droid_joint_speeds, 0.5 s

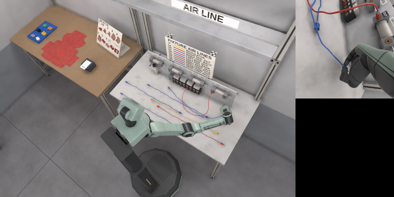R joints 29 44 48 40 -73 -105, 782 -243 32, 38 -19 -91, 47 88 1, 1, tips 22 41 129, 24 68 131, 8 54 76, -13 51 68. Torso joints 698. Base. Camera -129 -599 1925, 24 46 -86, 73 -67 -15

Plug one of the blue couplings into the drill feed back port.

[0.00, -0.01, 0.05, 0.00, -0.03, 0.02, 1.00, 0.000, 0.000, 0.000, 0.000, 0.000, 0.000, 0.000, 0.000, 0.000, 0.000, 0.000, 0.000, 0.000, 0.000, 0.000, 0.000]
